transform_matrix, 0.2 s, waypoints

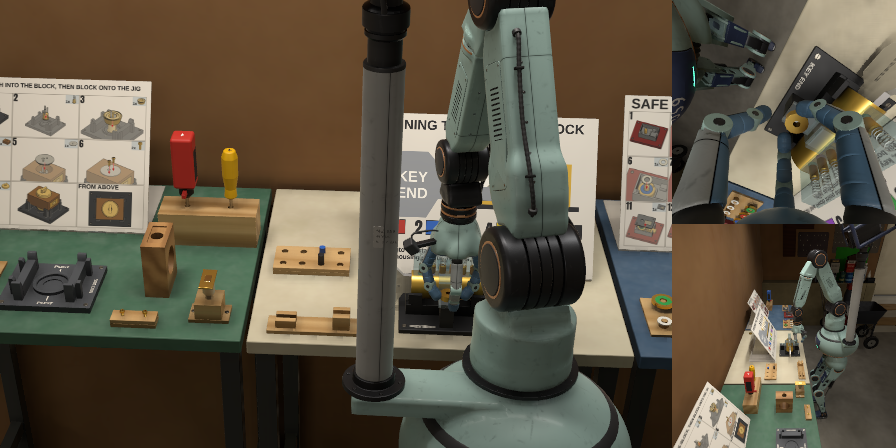R 261 85 79, -10 0 -100, 100 1 -10, 35, tips 0 -25 147, 26 9 147, -21 13 147. Base. Camera -1267 193 1163, 85 5 -53, 7 -100 1
matrix: -0.014 0.995 -0.096 0.261 1.000 0.014 -0.001 0.085 0.000 -0.096 -0.995 0.079; gripper: 0.035; thumb: 0.000 -0.025 0.147; index: 0.026 0.009 0.147; middle: -0.021 0.013 0.147
base: 0.000 0.000 0.000

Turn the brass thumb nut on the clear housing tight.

matrix: -0.011 0.995 -0.094 0.266 1.000 0.011 -0.001 0.084 0.000 -0.094 -0.996 0.079; index: 0.021 0.015 0.146
